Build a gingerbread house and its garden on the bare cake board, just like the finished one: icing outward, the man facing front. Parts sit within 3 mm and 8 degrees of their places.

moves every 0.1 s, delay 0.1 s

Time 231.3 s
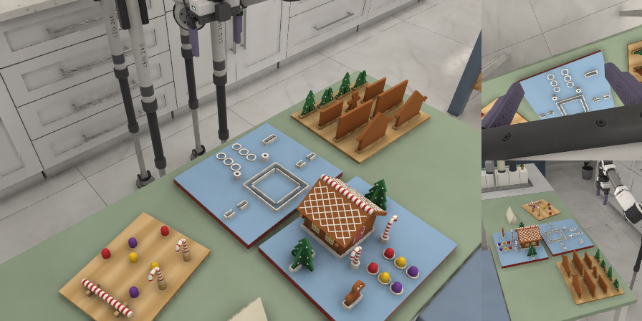C542 R487621497500600500583500555110e548599554

hold
B503502506
B509507520
B516513537
B520517545
B519516541
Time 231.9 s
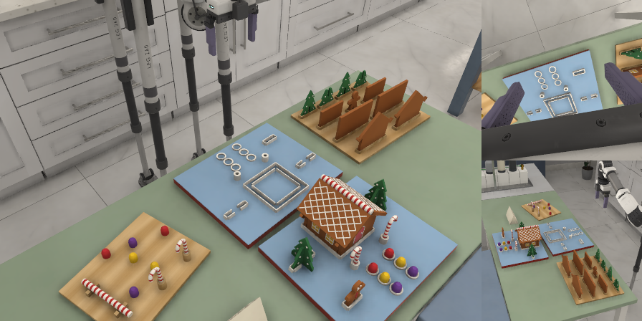C542 R505621500500600500578500562110e560599562

B512509525
hold
hold
hold
hold
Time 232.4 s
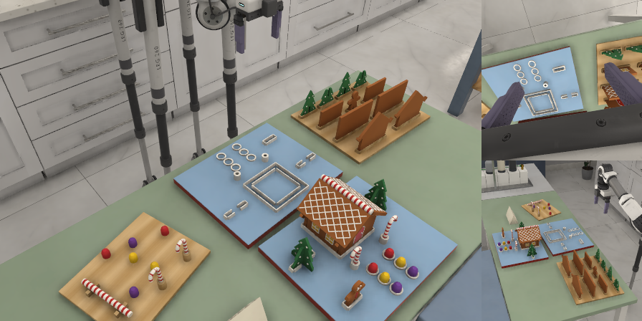C542 R513621502500600500576500565110e566599566

hold
hold
R504495502500498500460e497490510
R511493504500495500460e495483521
R526501509500488500460e499492533
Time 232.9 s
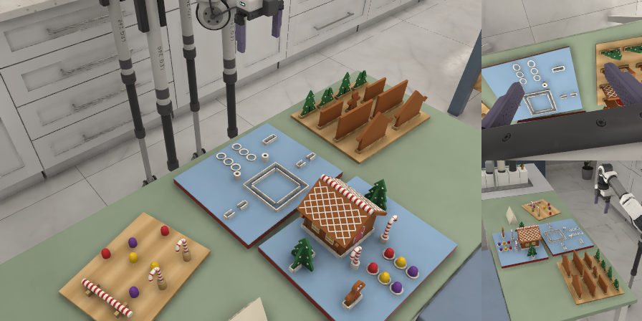C542 R515620503500600500574500568110e565596570

R542513513500481500500e500498546
R552523516500476500500e498501555
R555526519500475500460e497507552
R556527519500474500460e498515545
R557527519500474500460
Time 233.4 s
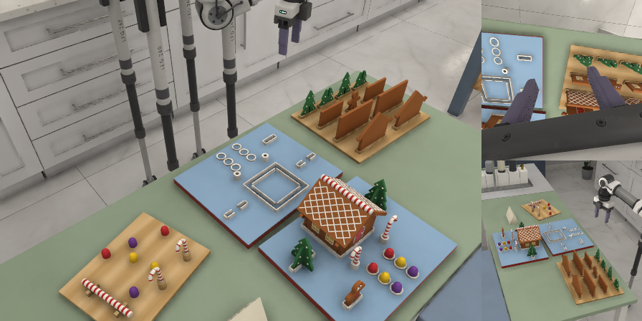C542 R540630511500600500542501591053e565598594

R556526518500475499469
R555525518500475499500
R555525517500475499500
R556526518500474499500
R557528519500474499500
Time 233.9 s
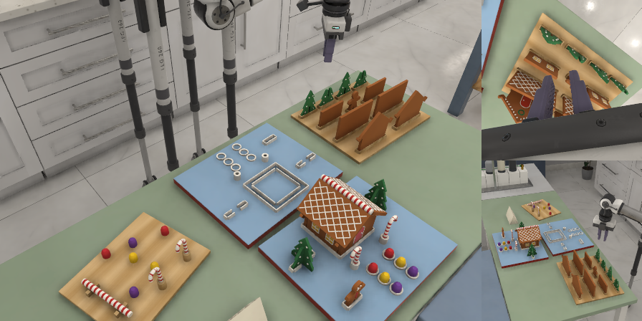C542 R568643520500600500498500600022e563606608

R558529519500474500500
R556529518500475500500
R553528517500475499500
R550526516500476499500
R546524515500477499500
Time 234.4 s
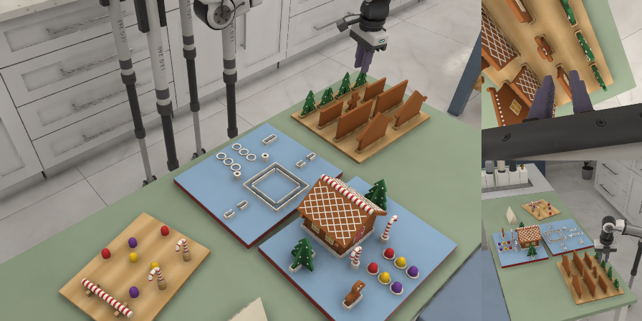C542 R596658530500600500455500589022e563613613

R537521512500482499500
R525517507500488499500
R513512503500494499500
R504507501
R500503501
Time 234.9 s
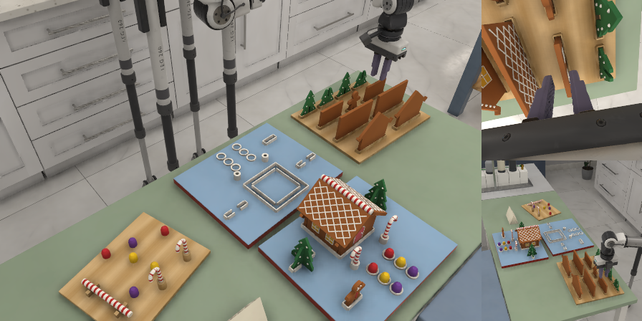C542 R607666534501600500438500579022e564617612

hold
hold
hold
R500506501500500501500
R501512503
R500519504
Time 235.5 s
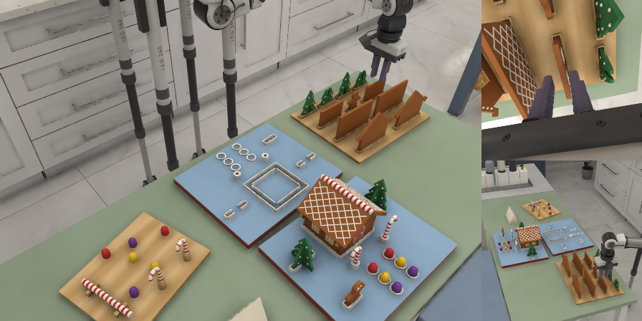C542 R607668534500600500438500579022e564618613

R499521503
R499518501
R500512500
hold
hold
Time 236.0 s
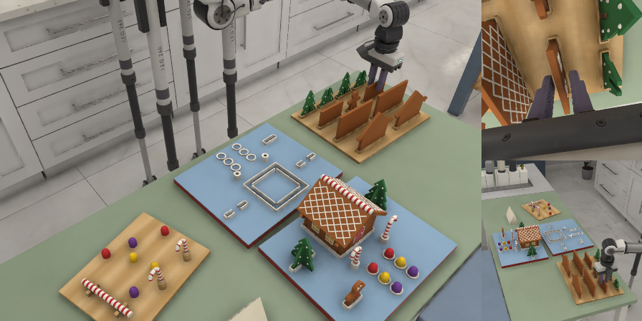C542 R607676535500600500438500579022e564622614

hold
R500500500500500500478
hold
hold
hold
hold
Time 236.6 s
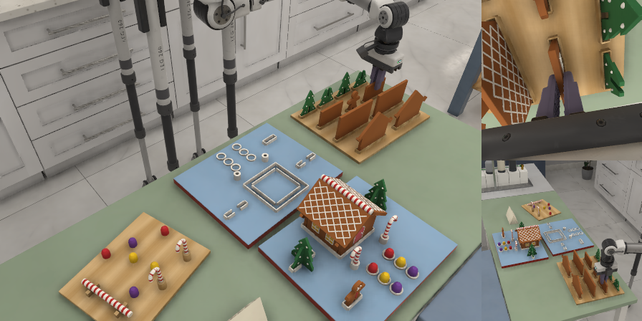C542 R607676535500600500438500579007e564622614

hold
hold
hold
R500500500500500500500
hold
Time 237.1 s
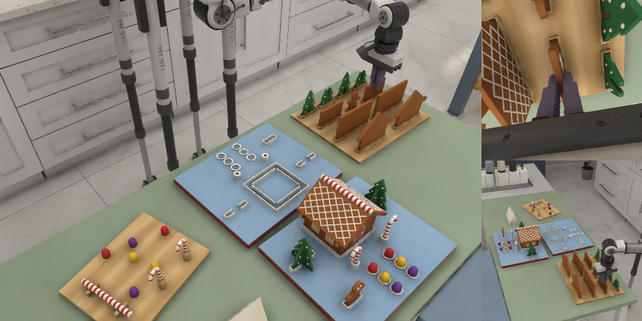C542 R607676535500600500438500579007e564622614

hold
hold
R500498500
R500490500
R499480499500501500500
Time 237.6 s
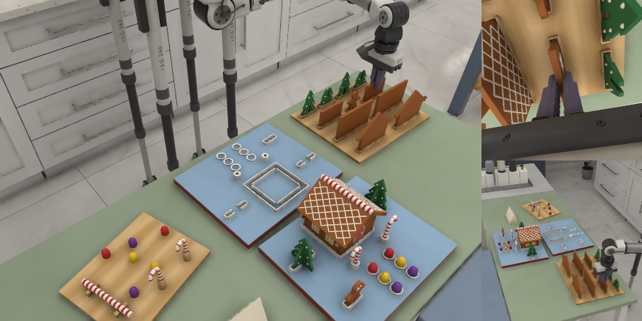C542 R607675535500600500438500579007e564621614

R495464494500503500500
R489452487500506500500
R479451475500511500500
R470460465500517500500
R464474457500521500500
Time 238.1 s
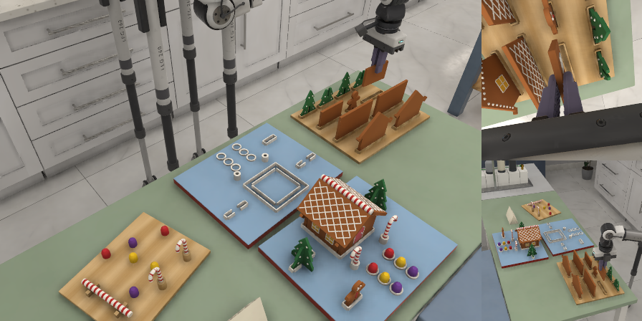C542 R599654526500600500451500587007e564611608

R461484452500523500500
R459492450500523501500
R459496449500524500500
R459500449500524500500
R458501449499524500500
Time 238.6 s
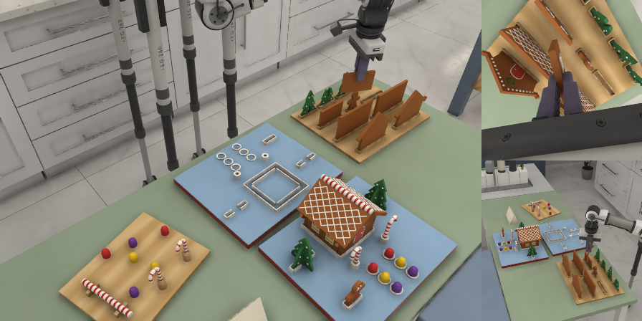C542 R579649501500600500490500600007e569608589

R459501449499524501500
R459501448499524501500
R459500447500524500500
R459500447500524500500
R460499448500523500500
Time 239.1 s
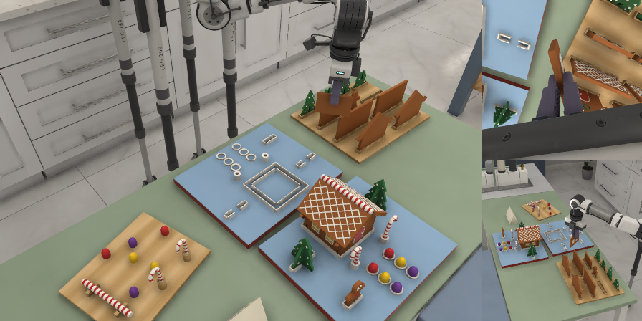C542 R560650477500600500528500596007e569608568

R461501449499523500500
R461506450499523500500
R462513451499523500500
R465525457499521500500
R471535466499517500500
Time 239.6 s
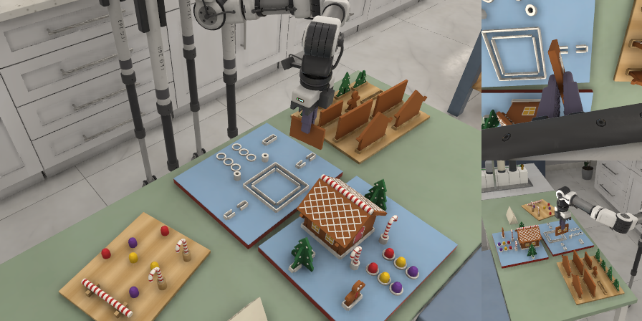C542 R539655449499600500567501574007e560611536

R482537480499510500500
R492531491500505500500
R498520498
R499511501
R500504501
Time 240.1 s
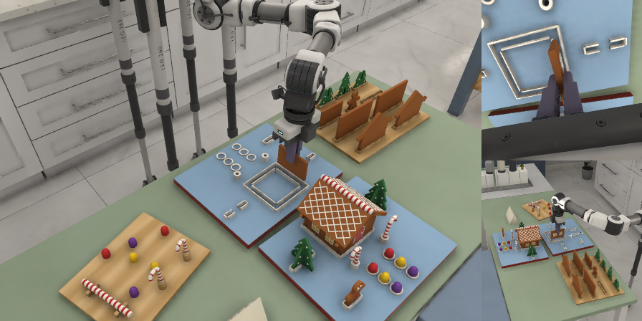C542 R533668444499600500574501567007e559618530

hold
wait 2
R500501500
R500502501
R500504502
R499505502
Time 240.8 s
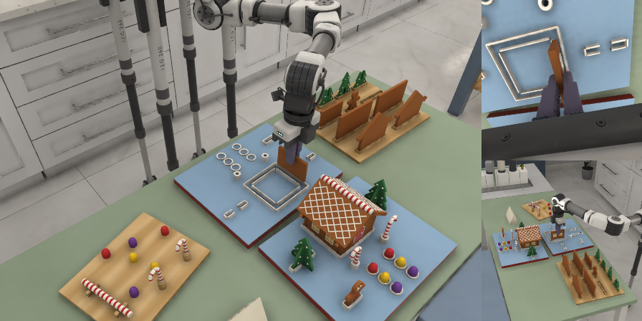C542 R534669444499600500574501567007e559618531

R499505502
R499505501
R500506501
R500506500
R500505500
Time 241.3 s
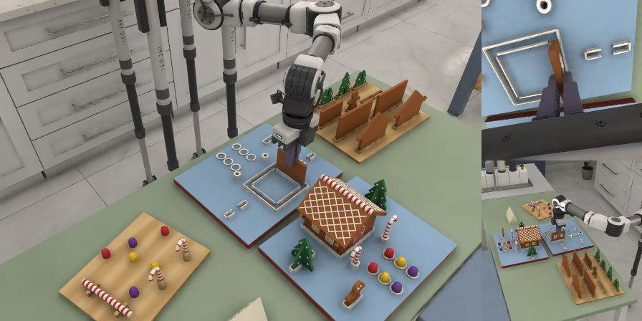C542 R533672445499600500574501567007e559620531

R501505500
R501504501
hold
R501501501500499499500
hold
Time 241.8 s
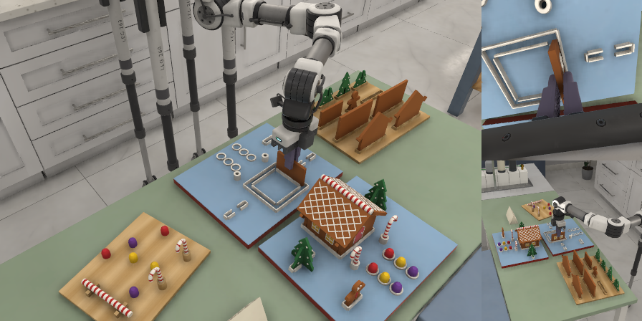C542 R533674445499600499574501567007e560620531

hold
hold
R501500501501500500515
hold
hold
hold
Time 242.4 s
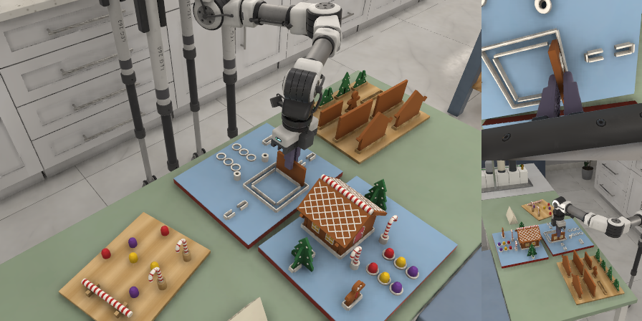C542 R533674445499600499574501567007e560620531

hold
hold
hold
hold
hold
hold
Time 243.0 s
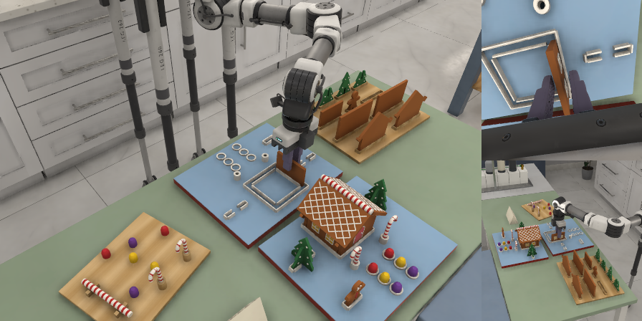C542 R533674445499600500574500568022e560620531

R500490500
R500479501
R502461503500498500500
R506453508500495500500
R514464524500483500500
R524485541500470500500
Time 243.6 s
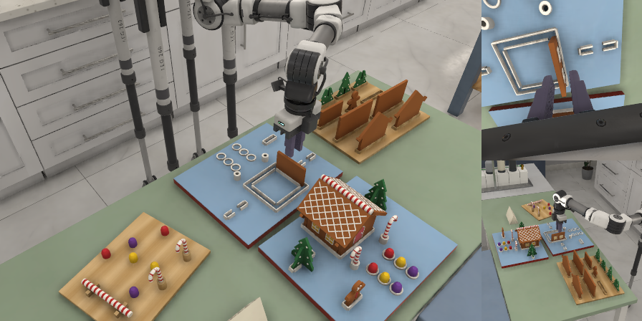C542 R535658447500600500570501571022e560612535

R531502552500462500500
R532507554500461500500
R530509555501460500500
R529509555501460500500
R530510555501460501500
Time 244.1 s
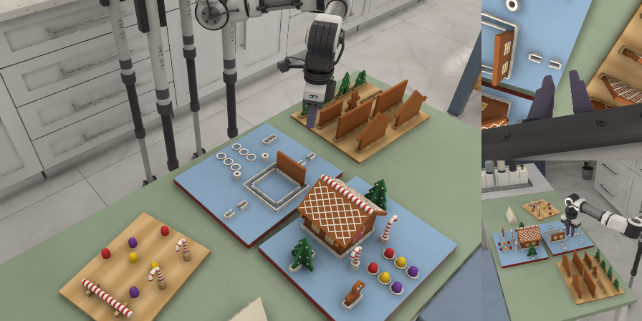C542 R550659474500600499511500599022e569610564

R531510553500461501500
R531509551501462500500
R530508548501464500500
R523510538501472500500
R516512525500482500500
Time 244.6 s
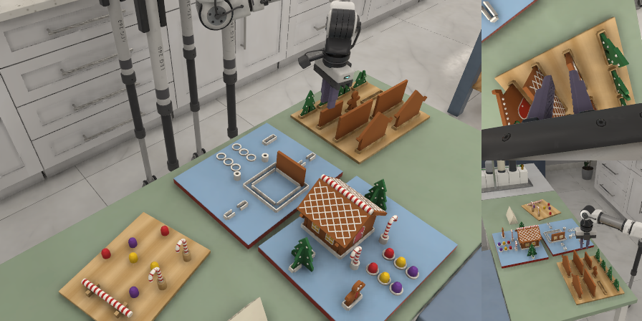C542 R563663497500600500453500588022e569610587

R508511512500492500500
R503507504
R501503501
hold
hold
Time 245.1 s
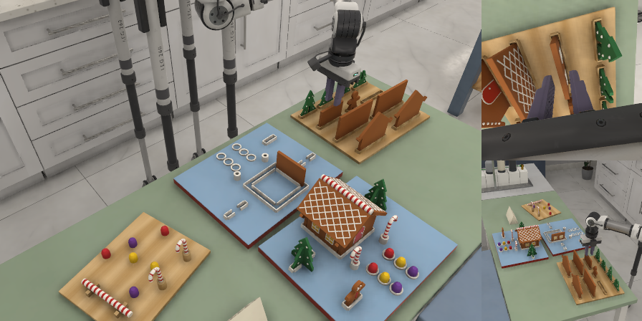C542 R568667504500600500439500579022e568611594

hold
R500506499
R500512498500499500500
R500518498
R501519498
R501515499
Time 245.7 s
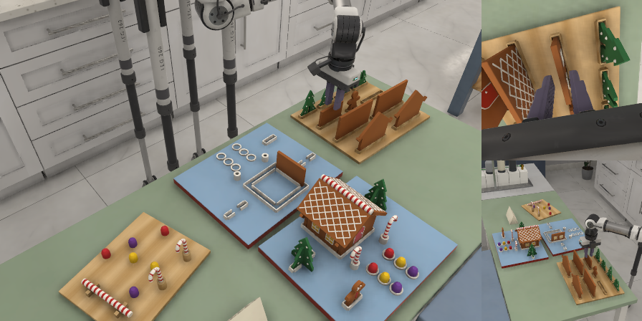C542 R568673503500600500438500579022e569614594

R501510500
hold
hold
hold
R500500500500500499478
hold
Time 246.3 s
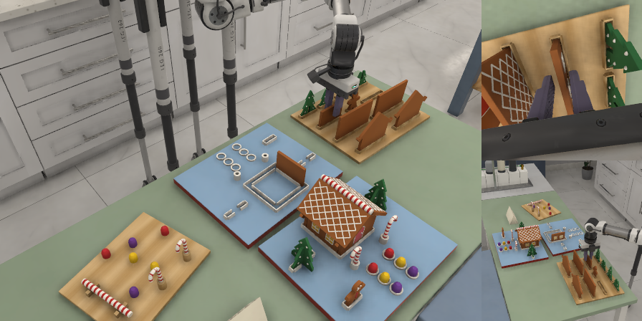C542 R568676503500600500438500579022e569615594

hold
hold
R500500500
hold
hold
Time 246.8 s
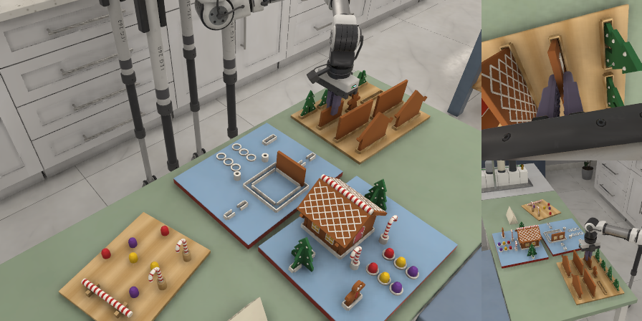C542 R568676503501600500438500579007e569615594

hold
hold
hold
hold
hold
R500489499
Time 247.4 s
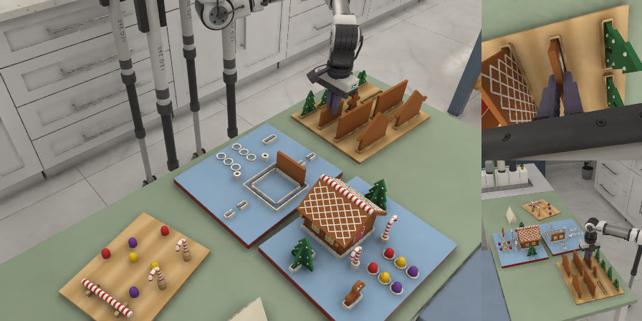C542 R568676503501600500438501579007e569615594

R498477496500498500500
R488467482500489500500
R475465467500480500500
R465469454500473500500
R462476449500469500500
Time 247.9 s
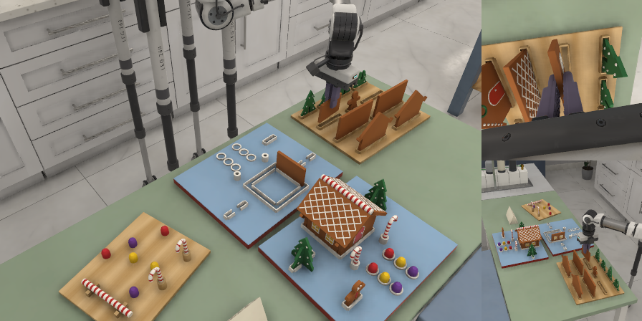C542 R562663494501600500424500566007e569606582

R461482447500467500500
R461486447500466500500
R462489446500466500500
R462491444499465500500e485498440
R461495442499465500500e483508439
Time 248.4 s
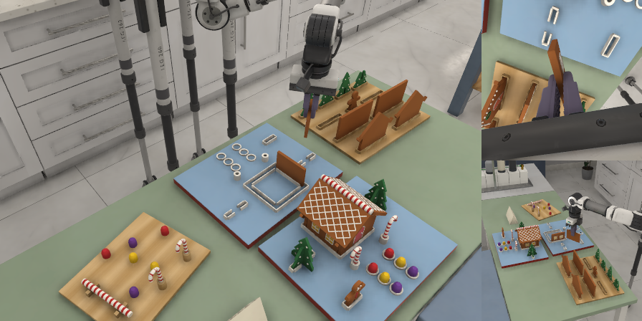C542 R542655467500600502401500513007e563598551

R460498442499465500500e477506439
R460503443499465500500
R461507446499466499500
R463517450499468499500
R467525455499471500500
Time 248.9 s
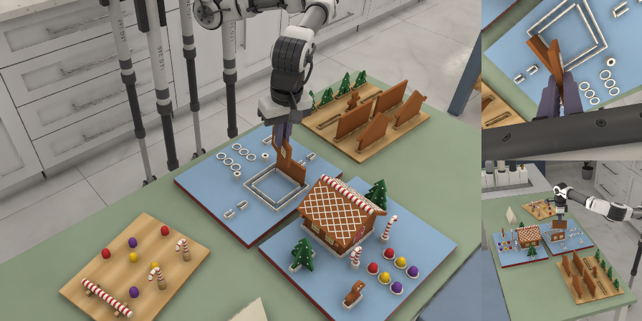C542 R522656439500600501411501454007e548601522

R478530469499479500500
R489529483499489500500
R497522494499496500500
R500513499
R501506501
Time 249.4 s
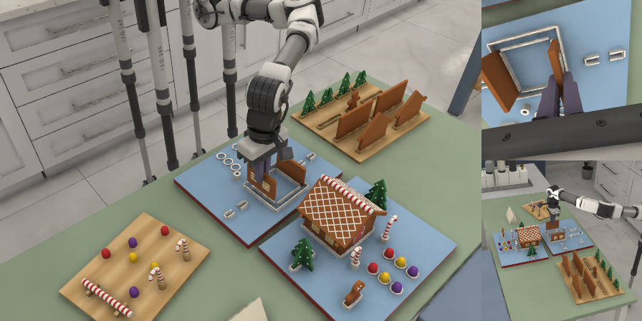C542 R514669427500600500426500433007e542607513

hold
hold
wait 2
R501502499
R502504498500500499500
R501506499
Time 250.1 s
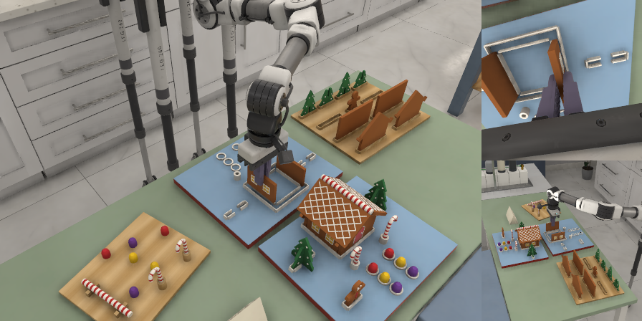C542 R514670427500600500426500433007e543608513

R501506500
R501506500
R501506500
R500506500
R500506500
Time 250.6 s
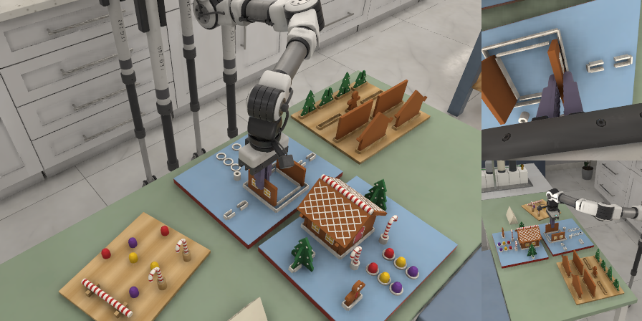C542 R514673427500600500426500433007e543609513

R500504500
hold
hold
R500501500500500500515
hold
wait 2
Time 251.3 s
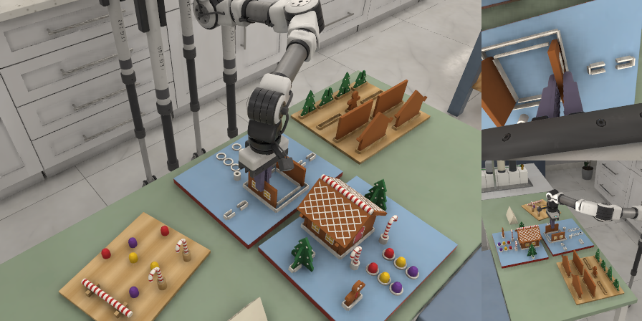C542 R514674427500600500426500433019e543609513

hold
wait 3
R500491500
R500479500
R500462501500499500500
R504452504500498500500
